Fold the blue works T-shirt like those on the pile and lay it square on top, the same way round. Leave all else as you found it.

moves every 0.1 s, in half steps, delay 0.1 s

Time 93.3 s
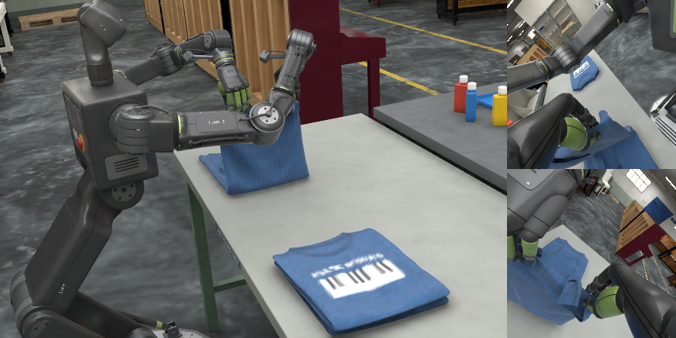C523 R510645708500600500464500593001t515536625i522552626m503552626r487548622l473549609e494633628 L469644692500600500463500593003t515467625i520449626m504449625r487452622l472451610e415617768

R507496461500508500500 L503496473500508500500 B503499520
R507498461500508500500 L503498473500508500500 B503500520
R506498459500508500500 L503498470499508498500e520494483 B503500521
R508498458498508501500 L503498473499508498500 B503499522
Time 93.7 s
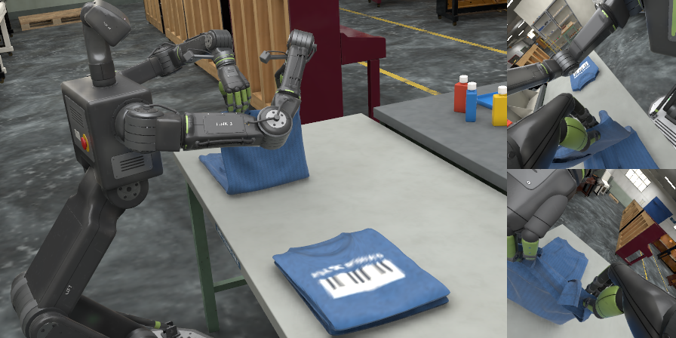C523 R510645707500600500465500594001t515536625i522552626m503552626r487548622l473549609e499636627 L469643691500600500464500593003t515467625i520449626m504449625r487452622l472451610e414617767

R508498458498508501500 L503498470500508500500 B504499523
R509498455500510500500 L502498468500510500500 B504499523
R509498455500510500500 L503498470500510500500 B504499523
R509498455500510500500 L503498470500510500500 B503499523
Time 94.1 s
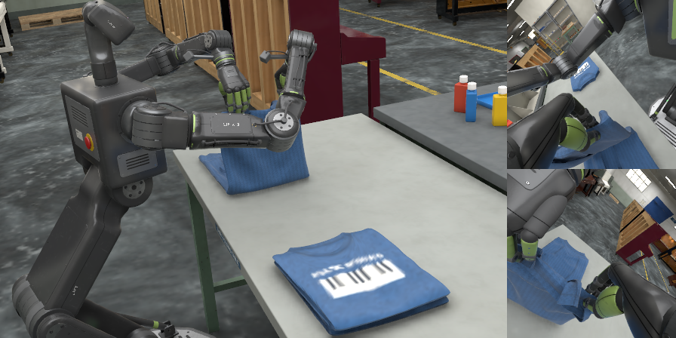C523 R510645707500600500465500594001t515536625i522552626m503552626r487548622l473549609e503638627 L470643691500600500463500593003t515467625i520449626m504449625r487452622l472451610e413617766

R509496455500510500500 L502498468500510500500 B503500524
R506496455500510500500 L502498468500510500500 B504500525
R507498456500508500500e504502456 L503498470500510500500 B504499525
R510498457500508500500 L503498470500508500500 B504499524
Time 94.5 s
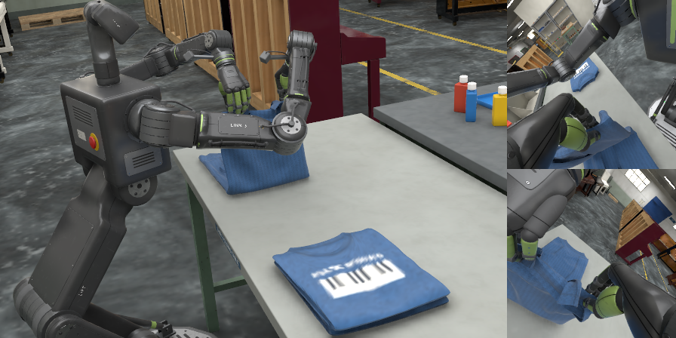C523 R510645707500600500465500594001t515536625i522552626m503552626r487548622l473549609e508640627 L469643691500600500464500593003t515467625i520449626m504449625r487452622l472451610e411617764

R509498453498510501500 L504498467499508498500 B504499524
R508498454497510499500 L504498467499510498500 B504499524
R508498454499510498500 L502498468500510500500 B503499525
R508498454500510500500 L501498469500510500500 B503499525
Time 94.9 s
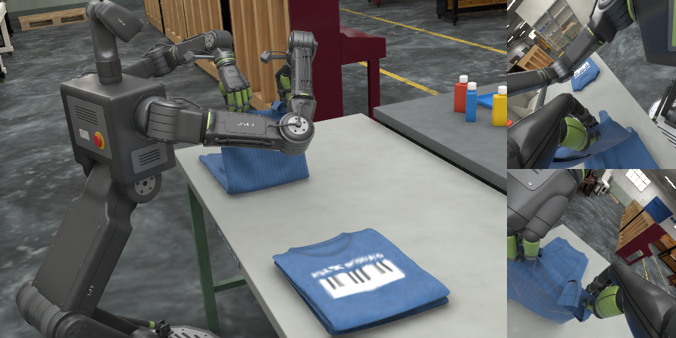C523 R510645707500600499465501594001t515536625i522552626m503552626r487548622l473549609e512641627 L470643691500600500463500593003t515467625i520449626m504449625r487452622l472451610e410616762

R507496456500510500500 L501498469502510499500 B504499524
R507496456500510500500 L502498468502510499500 B504500523
R508498458498510501500 L503498470500510500500 B504500523
R508498458498510501500 L502498471500510500500 B504499524
